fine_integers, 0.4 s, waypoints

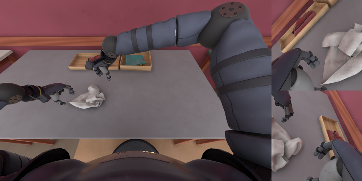R 488 178 137, 0 0 -100, 57 82 0, 52, tips 15 13 124, 24 80 125, 6 80 125, -10 40 66, -22 39 59. L 392 393 60, 1 0 -100, -98 20 -1, 54, tips 15 -13 124, 24 -81 125, 6 -81 125, -10 -41 66, -21 -39 60. Base. Head 0 54. Camera 123 0 507, 58 0 -81, 0 -100 0
48804,17840,13735,-9405,-29943,32,5190,1482,1330,12437,2350,8005,12544,634,8034,12498,-991,4044,6578,-2171,3935,5921,39193,39273,5963,-19808,24307,-107,5369,1538,-1254,12397,2363,-8131,12525,641,-8115,12527,-997,-4060,6593,-2116,-3894,5965,0,0,0,13,9479

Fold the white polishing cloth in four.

48807,17843,13738,-9430,-29950,44,5194,1486,1325,12437,2347,8011,12542,630,8040,12493,-992,4046,6561,-2140,3941,5851,39161,39275,1581,-19804,24311,-100,5382,1541,-1232,12397,2361,-8150,12526,638,-8108,12528,-1000,-4067,6592,-2088,-3887,5968,2,0,0,8,9480
